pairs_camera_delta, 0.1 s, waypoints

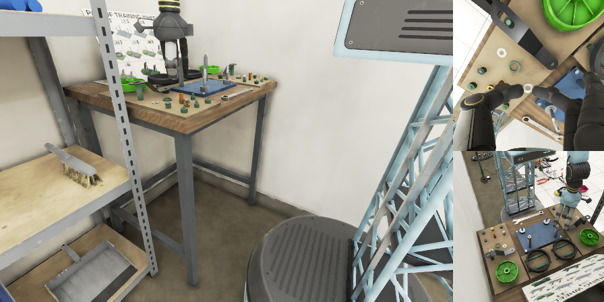R -168 -240 702, -4 87 49, -11 -49 86, 14, tips 0 -21 158, 30 110 168, 0 16 160, -30 110 168. Base. Camera 1012, 3 -87 -49

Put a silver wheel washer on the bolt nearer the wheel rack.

position x=+4 y=-46 z=-22 rotation rx=-0.1 ry=+0.1 rz=-0.2 grip=-14 thumb thumb_x=+0 thumb_y=+2 thumb_z=-1 index index_x=+0 index_y=+0 index_z=+0 middle middle_x=+0 middle_y=-5 middle_z=-3 ring ring_x=+0 ring_y=+0 ring_z=+0
